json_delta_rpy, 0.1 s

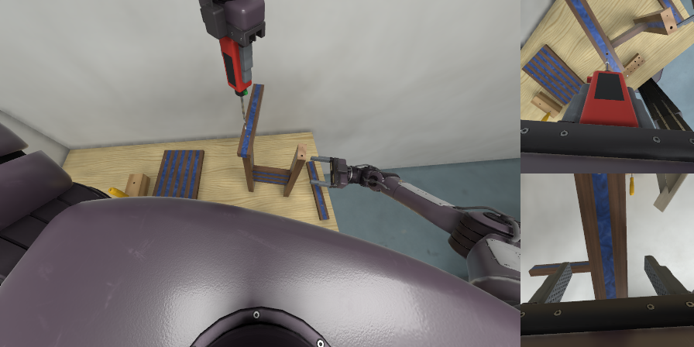R 465 -110 280, -11 99 0, -99 -11 0, 94. L 449 151 654, 0 0 -100, -50 -87 0, 42. Base. Camera 115 15 892, 42 11 -90, 25 -97 0

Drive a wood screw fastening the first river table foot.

{"left": {"position": {"x": 0.3, "y": 0.6, "z": -4.5}, "grip": 0.29}}
